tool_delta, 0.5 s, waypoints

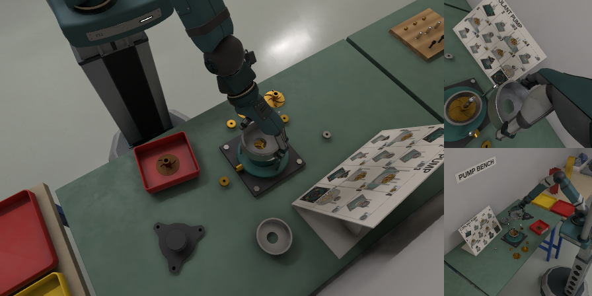R 99 605 330, -2 100 -3, 78 0 -63, 93, tips 15 -10 124, 21 98 124, 4 98 125. Base. Camera 837, 0 89 45, 100 0 0

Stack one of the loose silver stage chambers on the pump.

R570488521500501487485t501545502i499468500m501483499 B500500500
